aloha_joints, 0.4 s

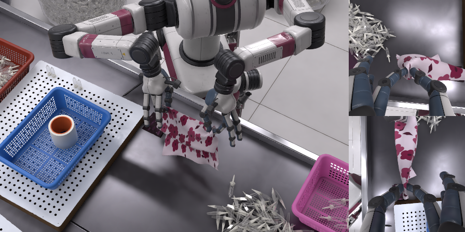R joints 154 71 91 124 -75 -88 96, 580 -278 190, 30 20 -93, 74 -67 10, 0, tips 0 -14 145, 23 78 145, 0 3 147, -23 84 143. L joints 148 -1 89 74 96 76 -59, 699 -149 190, 33 -24 -91, -71 -70 -7, 0, tips 0 15 145, 23 -79 144, 0 -2 147, -23 -82 144. Torso joints 24. Camera 1616 -485 1647, -56 13 -82, 23 97 0
[2.586, -0.015, 1.547, 1.292, 1.684, 1.322, -1.035, 0.00, 0.000, 0.015, 0.145, 0.023, -0.079, 0.144, 0.000, -0.002, 0.147, -0.023, -0.082, 0.144, 2.682, 1.246, 1.590, 2.162, -1.303, -1.533, 1.677, 0.00, 0.000, -0.014, 0.145, 0.023, 0.078, 0.145, 0.000, 0.003, 0.147, -0.023, 0.084, 0.143, 0.024]

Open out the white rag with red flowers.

[2.682, 0.124, 1.623, 1.387, 1.767, 1.423, -1.064, 0.00, 0.000, 0.001, 0.139, 0.023, -0.078, 0.145, 0.000, 0.019, 0.135, -0.023, -0.078, 0.145, 2.727, 1.058, 1.759, 2.107, -1.183, -1.657, 1.860, 0.00, 0.000, -0.002, 0.140, 0.023, 0.078, 0.145, 0.000, -0.015, 0.137, -0.023, 0.077, 0.145, 0.023]
